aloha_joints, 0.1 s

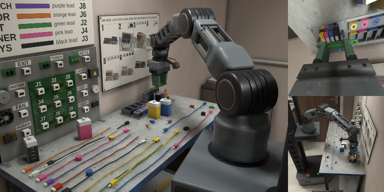R joints 46 54 58 0 68 -34, 473 -433 965, 0 1 -100, 21 98 1, 43. Torso joints 530. Base. Camera 4 690 1301, 42 -85 -32, -90 -44 0
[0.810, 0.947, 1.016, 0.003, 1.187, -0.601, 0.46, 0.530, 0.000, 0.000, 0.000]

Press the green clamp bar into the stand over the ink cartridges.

[0.831, 1.060, 0.874, 0.000, 1.206, -0.655, 0.35, 0.530, 0.000, 0.000, 0.000]
